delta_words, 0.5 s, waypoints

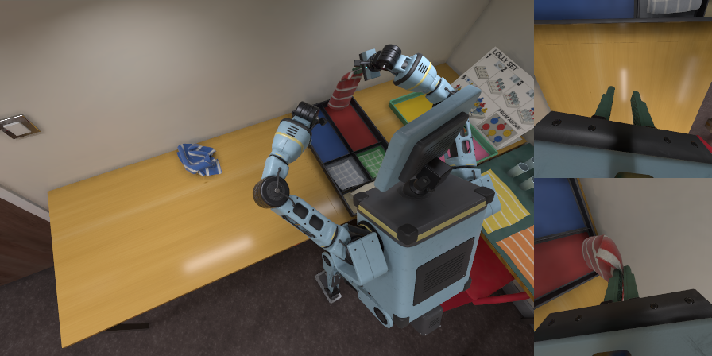R 433 852 996, -25 79 56, -32 -61 72, 5. L 167 942 637, 0 100 0, 17 0 -99, 30. Base. Camera 1943, 4 89 46, 100 -4 0

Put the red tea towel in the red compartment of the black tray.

R right 52 down 151 near 117 tipnear 6 tipright 2 close 3 L right 0 B500500500
